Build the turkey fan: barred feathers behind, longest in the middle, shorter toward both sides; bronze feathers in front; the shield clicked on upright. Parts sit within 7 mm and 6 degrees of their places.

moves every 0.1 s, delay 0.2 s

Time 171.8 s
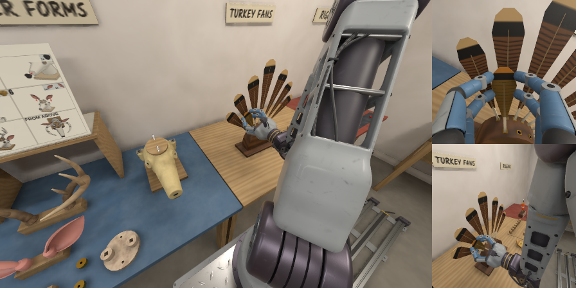C540 R542590399451500587573445541033t519475646i518525646m482525646r482475646e565497329

R501502501
hold
R501502500
hold
R501502501
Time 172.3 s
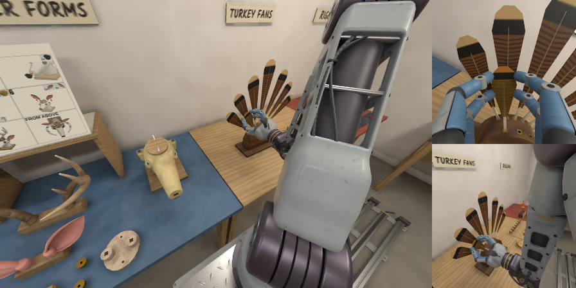C540 R542590399451499587573445541034t519475646i518525646m482525646r482475646e566498330

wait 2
Rt499507498i501490497m501491498r501508498
Rt500502499i500497499m500497499r500503499
R500501501t500499500i500501500m500501500r500499500
hold
Rt500499500m500501500r500499500
Rt500499500i500501500r500499500
Rt500497500i500503500m500503500r500497500
Rt500493500i500507500m500506500r500493500
Ri500507500m500506500
Ri500504500m500505500
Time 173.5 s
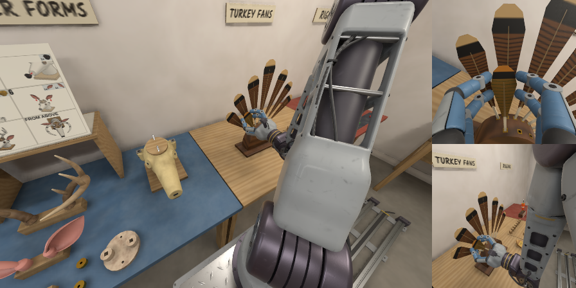C540 R542591399451500587573445541041t519471647i518529646m482528646r482472646e566498330

hold
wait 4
R501500499
R501500498
R502499496
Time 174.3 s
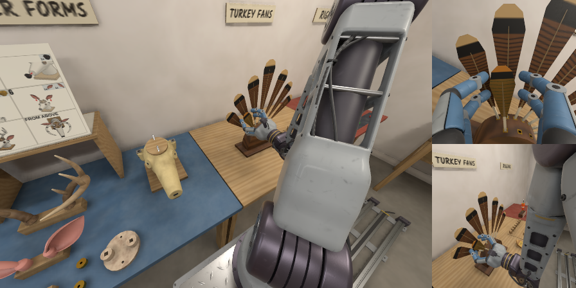C540 R542591399451500587573445541051t519466647i518534646m482533646r482467646e566498330

R504499494
R505499492
R506500490
R506500489
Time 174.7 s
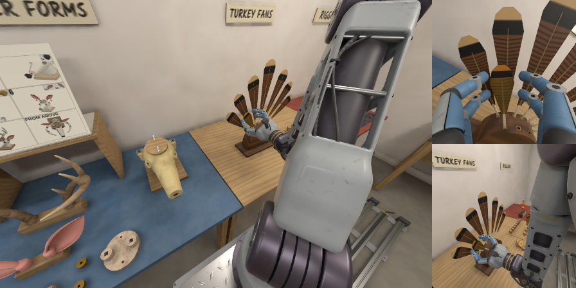C540 R544590397451500587573445541051t519466647i518534646m482533646r482467646e567497329

R504500493
R501500498
hold
hold
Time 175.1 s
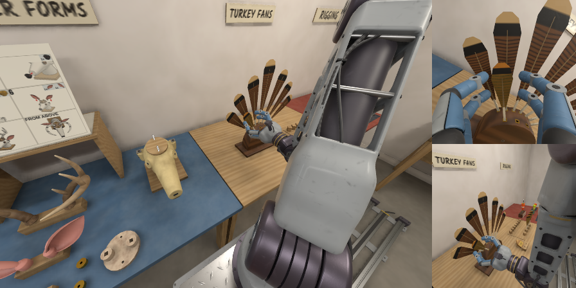C540 R546590394451500587573445541051t519466647i518534646m482533646r482467646e570497327

R505500496t500499500i500501500m500502500r500498500
R511500493
R519500493500501502500
R525501497500503503500
R533503505499506505500
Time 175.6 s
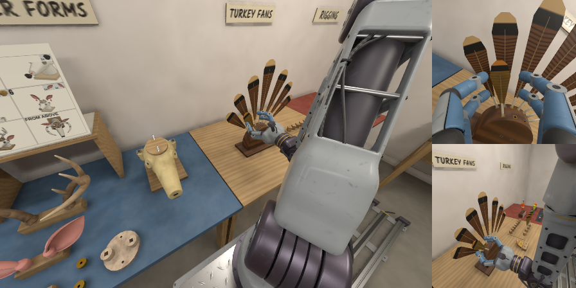C540 R549590392451500587573446541053t519465646i518534646m482535646r482465646e572497326

R538505512499508507500
R541505513499508507500
R541504512499508507500
R542506512498509508500
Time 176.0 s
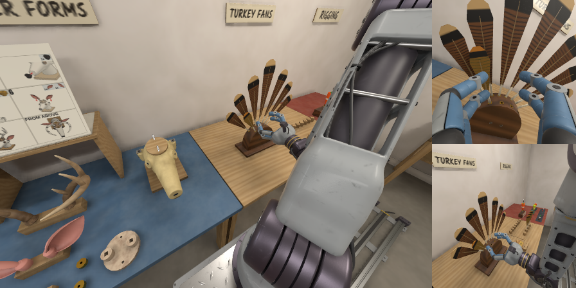C540 R564592395460497591581453534053t519465646i518534646m482535646r482465646e579500325

R542507513498509508500
R542505514499509507500
R542504515499509507500
R541505513499509507500
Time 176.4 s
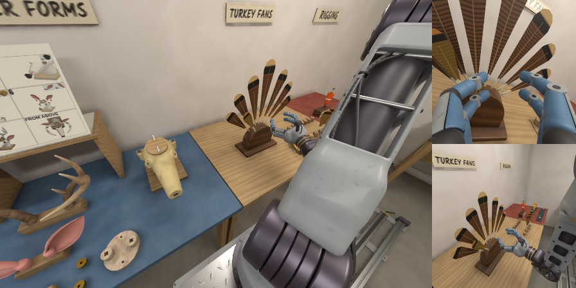C540 R582594400471495596589463525053t519465646i518534646m482535646r482465646e586504325

R541505511498509507500
R541505511498509507500
R541504512499508507500
R542505512499508506500
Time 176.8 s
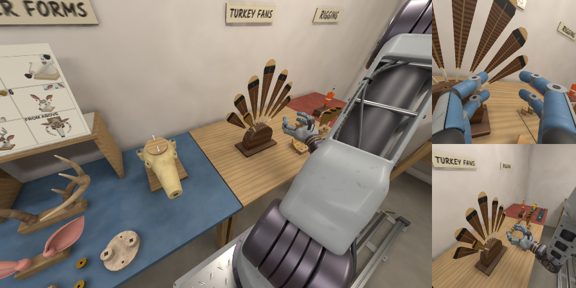C540 R600596406484495599595473514053t519465646i518534646m482535646r482465646e591508325

R543506511499508506500
R543507509499507506500
R544508507499507505500
R542508507499507505500
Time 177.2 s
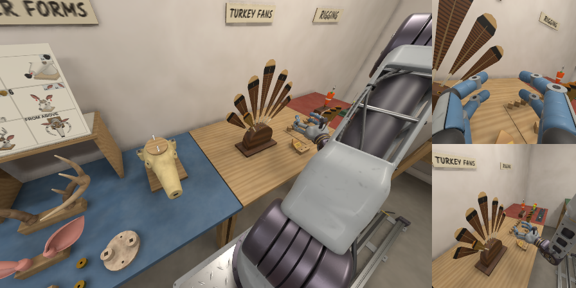C540 R619598411495495600598482504053t519465646i518534646m482535646r482465646e596513325

R541508506499507505500
R542507505499507505500
R543507506498507506500
R543506508498506506500
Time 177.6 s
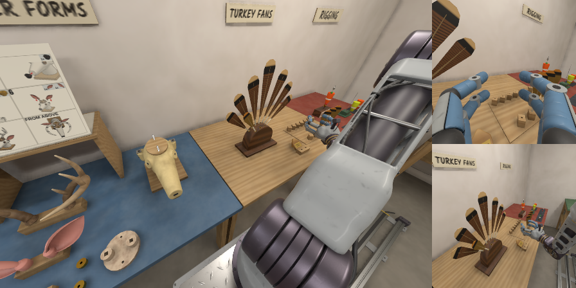C540 R638602414505496600599490495053t519465646i518534646m482535646r482465646e602519324

R541507510499506505500
R538508515499506504500
R533509521499505504500
R523508526
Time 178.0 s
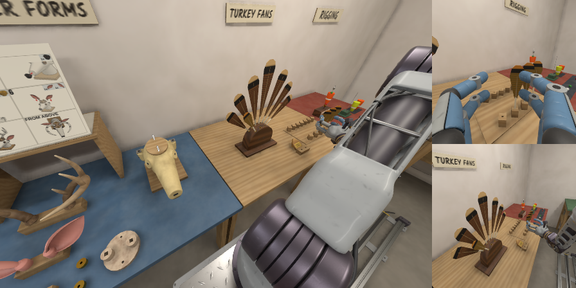C540 R656605417514499599599498486053t519465646i518534646m482535646r482465646e607525324

R513507528500502501500
R506504523
R502503517
R502501512
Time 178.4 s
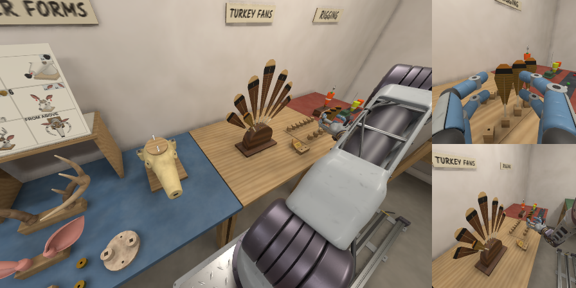C540 R665608428517500598598501483053t519465646i518534646m482535646r482465646e610533328

R501500511
R501500509
R501500507
R501500504
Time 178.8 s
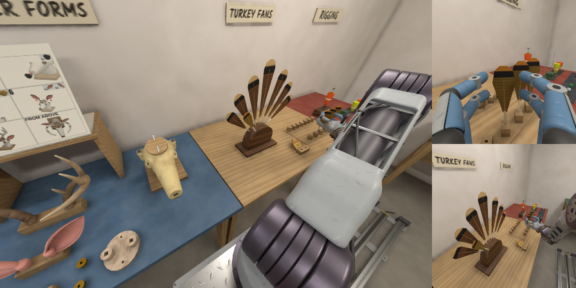C540 R666609433518500598598501482053t519465646i518534646m482535646r482465646e609536331

R501500503
hold
hold
hold
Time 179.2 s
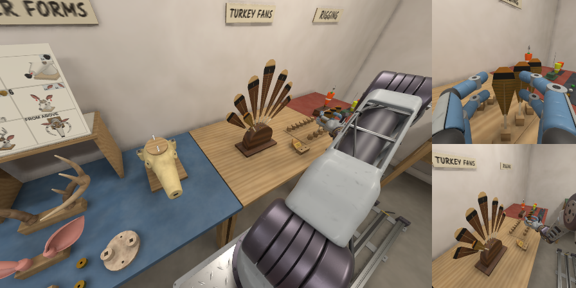C540 R666609435518500598598501482053t519465646i518534646m482535646r482465646e609538332

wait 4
R500500501
R500501502t500504500i500494500m500495500r500505500
R500501503t500501500i500499500m500499500r500501500
Rt500502500i500498500m500498500r500502500
Rt499500500i500502500
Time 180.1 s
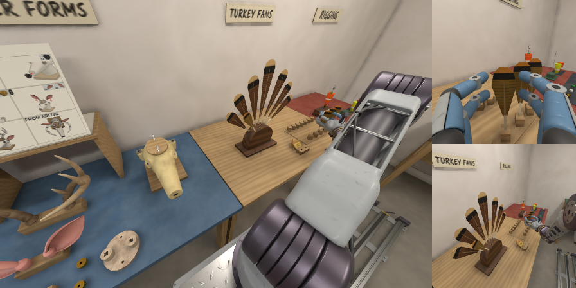C540 R666609436518500598598501482049t519467647i518532646m482533646r482467646e609538332

Ri500501500
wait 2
Rt500503500i500497500m500497500r500503500
Rt500505500i500495500m500496500r500504500
Rm500496500r500504500
Rt500505500i500495500m500496500r500504500
Rt500505500i500496500m500496500r500504500
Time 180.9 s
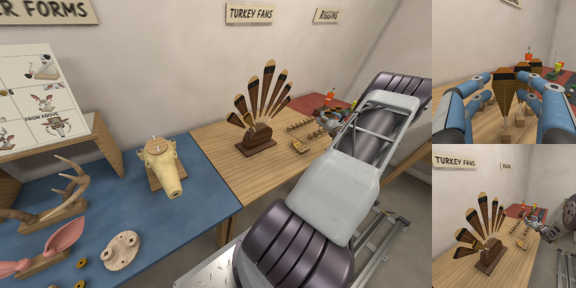C540 R666609436518500598598501482043t518471647i518530646m482530646r482470646e609538332

Rt500505500i500496500m500496500r500504500
Rt501500500i500501500m500496500r500504500
Rm500501500r500504500
Rt500502500i500498500m500499500r500501500
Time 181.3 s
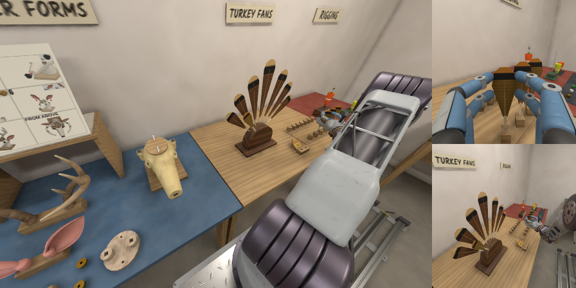C540 R666609436518500598598501482036t518475647i518527647m482527646r482474646e609538332

Rt500506499i500492499m500493499r500506499
Rt500508498i500489498m500489498r500509498
Rr500509497
Rt500508498i500491498r500509498
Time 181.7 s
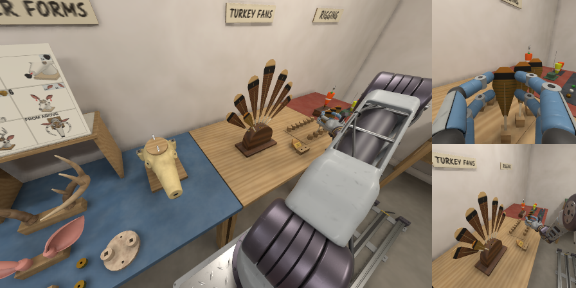C540 R666609436518500598598501482034t519476647i518526647m482526647r482475646e609538332

Ri500493498m500493498
Rt500504499i500492498m500493498r500508498
R500500502t500505498i500491497m500491497r500510497
Rt500506498i500489497m500490497r500511497
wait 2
Rt500505498i500491497m500491497r500509497
Rt500497500i500499499m500500499r500501499
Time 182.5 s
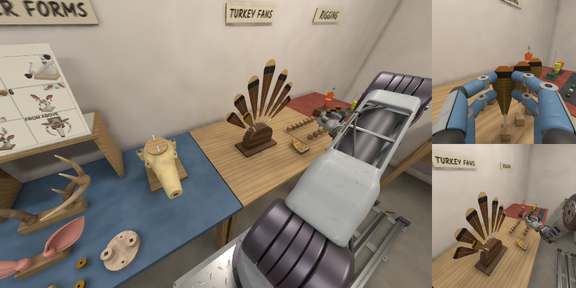C540 R667609436518500598598501482024t519481645i518521646m482521646r482478646e609538332

Rt500489501i500509501m500509501r500492501
Rt500486501i500512501m500512501r500489501
Rt500486501i500513501m500513501r500487501
Rt500494500i500507500m500507500r500492500
Rt500499500m500502500r500497500
hold
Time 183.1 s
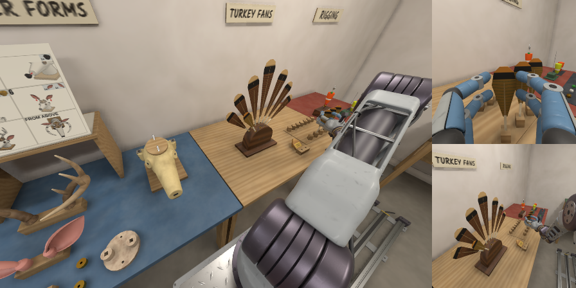C540 R667609436518500598598501482046t519468646i518531647m482531646r482469647e609538333

Rr500501500
hold
Ri500499500
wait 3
R501500501
R501500502
R501501502
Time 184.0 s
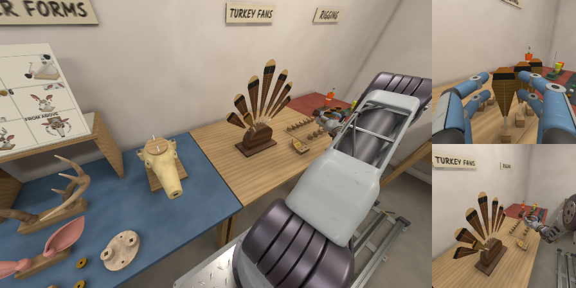C540 R667609436518500598598501482050t519467646i518533647m482533646r482467646e609538333

hold
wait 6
R500499500
hold
R499499499
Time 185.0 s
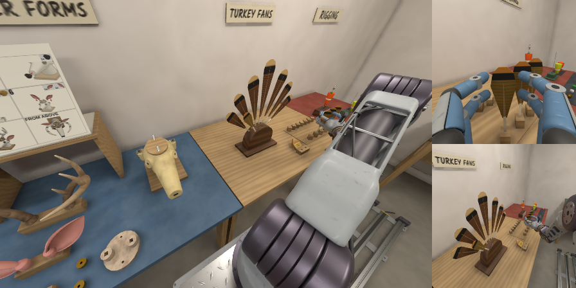C540 R667609437518500598598501482050t519467646i518533647m482533646r482467646e609539333

hold
hold
hold
hold
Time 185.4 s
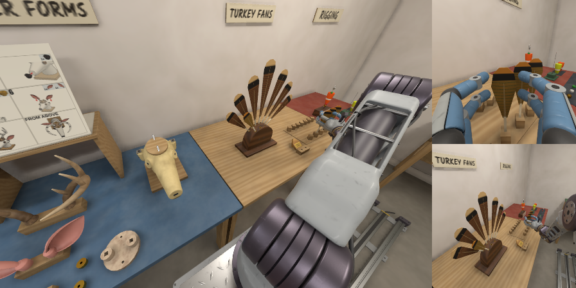C540 R667609437518500598598501482050t519467646i518533647m482533646r482467646e608538333

Rt500503500i500497500m500497500r500503500
Rt500504500i500495500m500496500r500505500
Rt500504500i500495500m500496500
Rt500504500i500495500m500496500r500505500
Rt500504500i500495500m500496500r500505500
Rt500504500i500495500m500496500r500505500
Rt500504500i500495500m500496500r500505500
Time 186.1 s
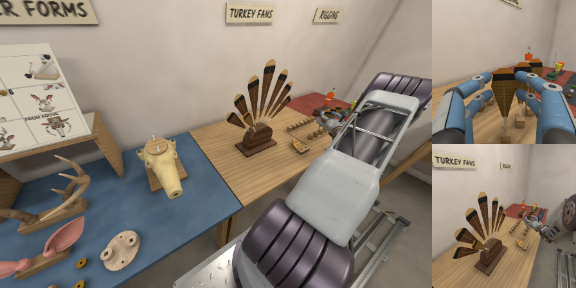C540 R667609437518500598598501482039t519472646i518527647m482528646r482472646e608538333

Rt500499500i500500499m500496500r500499500
Rt500503499i500495498m500496499r500505498
Rt500506498i500490497m500491498r500510497
Rt500508498i500489498r500512497
Ri500490498m500491498
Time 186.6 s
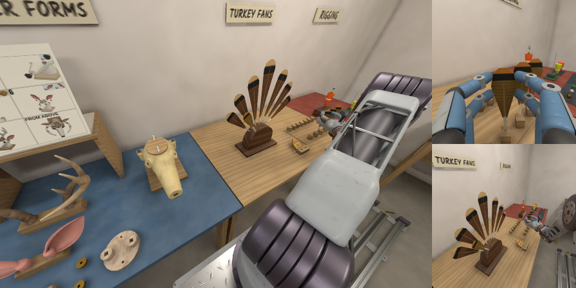C540 R667609437518500598598501482036t519473647i518525646m482526647r482473647e608538333

hold
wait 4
R500498500
R499496500
R499494500
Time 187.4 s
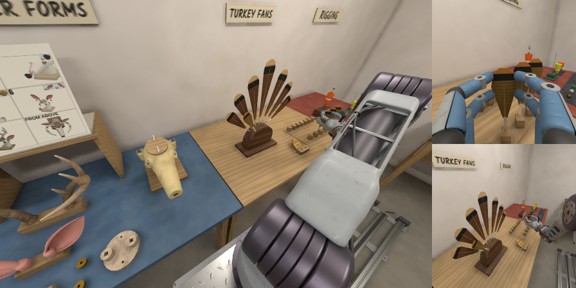C540 R667609437518500598598501482034t519475646i518525646m482525646r482475646e608538333

R500491500
R500484501
R498476501
R492470499500499499500
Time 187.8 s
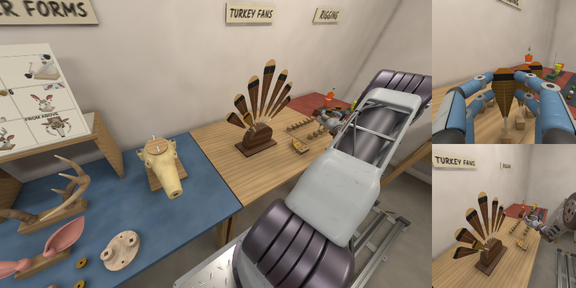C540 R666606437518500598598501482034t519475646i518525646m482525646r482475646e608536332

R485467496500497499500
R476473493500495499500
R470480492500493498500
R465484492500492498500
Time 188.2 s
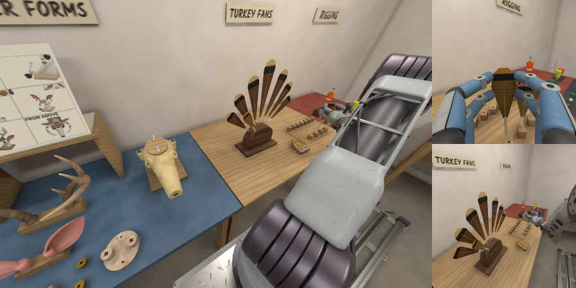C540 R663594436516499599599500484034t519475646i518525646m482525646r482475646e604527330

R464483493500492498500
R464484492500492498500
R465485490500492498500
R467485490500492498500
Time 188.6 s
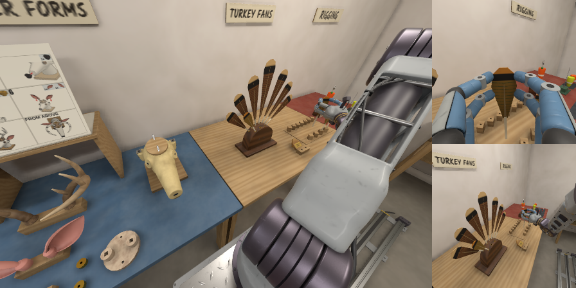C540 R649586433506499600600497494034t519475646i518525646m482525646r482475646e599517326

R467485491500492498500
R466486492500492498500
R464486491500492498500
R464486491500492498500
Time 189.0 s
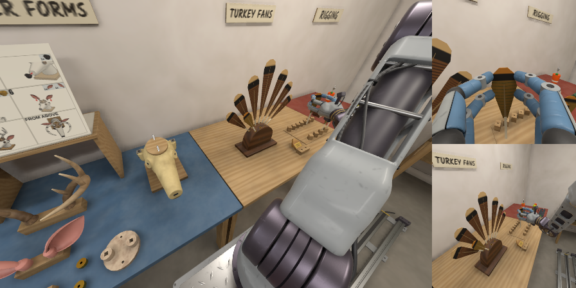C540 R634580429495499600600494505034t519475646i518525646m482525646r482475646e593508323

R465486491500493498500
R464489491500493498500
R463490490500493498500
R463491488500493498500
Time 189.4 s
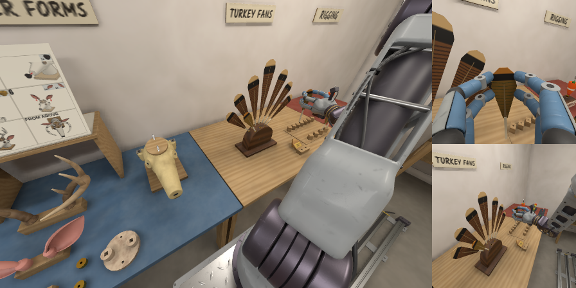C540 R618574425484500599598491516034t519475646i518525646m482525646r482475646e586501320

R464492487500493498500
R464494489500493498500
R463496490501493498500
R464498489501493499500
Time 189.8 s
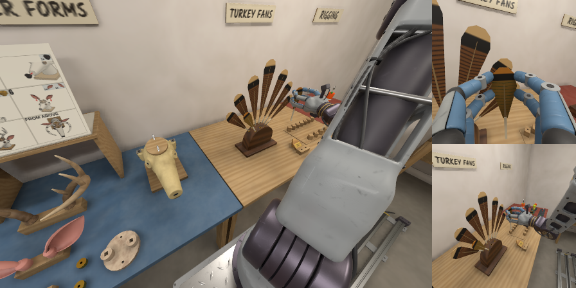C540 R602570420475500597596488525034t519475646i518525646m482525646r482475646e579494316

R464499487500493499500m500490497r500509498
R462498486500494498500
R462497484500494498500
R462497484500493498500
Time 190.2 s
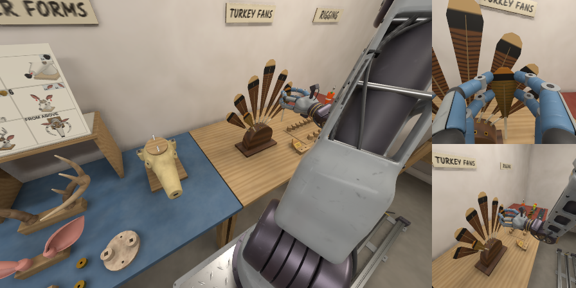C540 R586569415466500594593486534034t519475646i518525646m482525646r482475646e574490314

R464495484500493498500
R465496486500494498500
R466498489500494499500
R472504499500495499500
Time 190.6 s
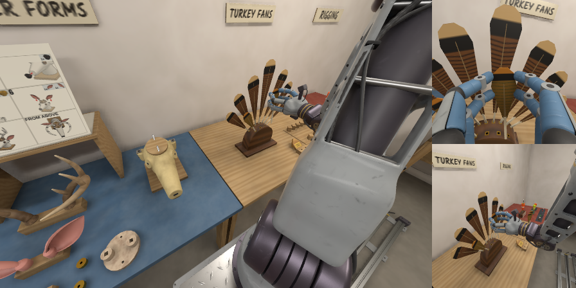C540 R569567408458501591589483542034t519475646i518525646m482525646r482475646e567486311

R480508507
R490512508
R497512505500499500500
hold
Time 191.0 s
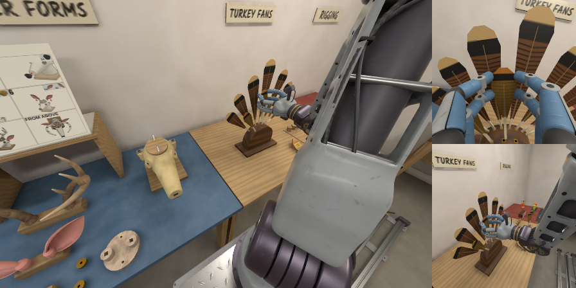C540 R557568407452502588586481547034t519475646i518525646m482525646r482475646e563485312

R500503501
hold
hold
hold
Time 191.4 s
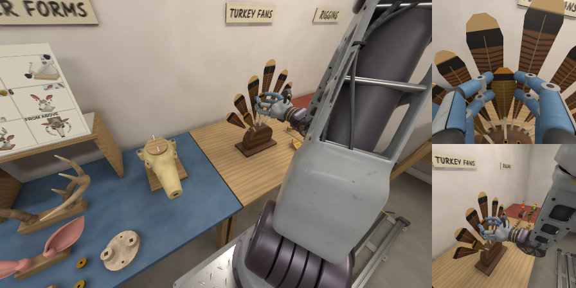C540 R556572408451502587586481548034t519475646i518525646m482525646r482475646e564487315

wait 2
R501500499
R502501498
R502501497
R501502498
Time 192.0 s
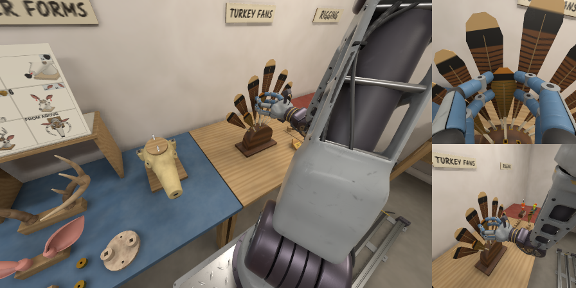C540 R556572408451502587586481548034t519475646i518525646m482525646r482475646e564487315

R501502499
R501502500
R501501500
hold
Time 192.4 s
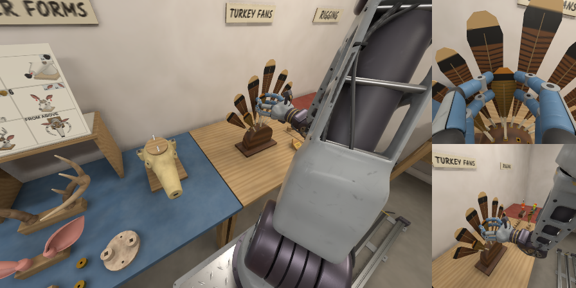C540 R557573407451502587586481548034t519475646i518525646m482525646r482475646e565487315

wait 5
R500501500
R499502501
R499502501
hold
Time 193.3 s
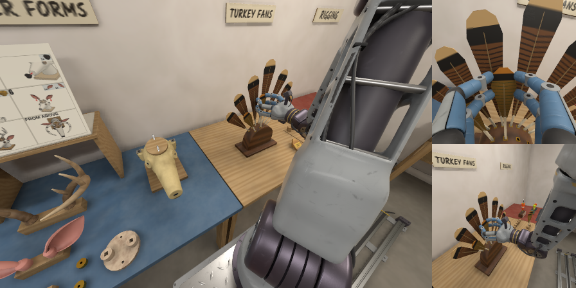C540 R557573407451502587586481548034t519475646i518525646m482525646r482475646e565487315

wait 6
R501501500
R501502501
R500502501
R500502500
